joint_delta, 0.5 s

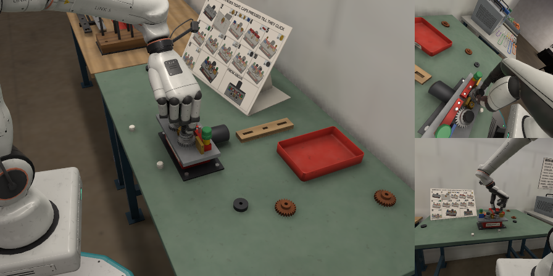R joints -35 3 112 -65 97 91, 483 132 130, 0 0 -100, 26 -96 0, 8, tips 22 45 176, 22 86 178, 9 64 89, -14 61 79, -31 60 72. Torso joints 392. Base. Camera 358 -676 755, 17 75 -64, 98 -22 0

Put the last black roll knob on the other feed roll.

R514553437503606553492t500512497i502488496m500500501r500500500l501500501
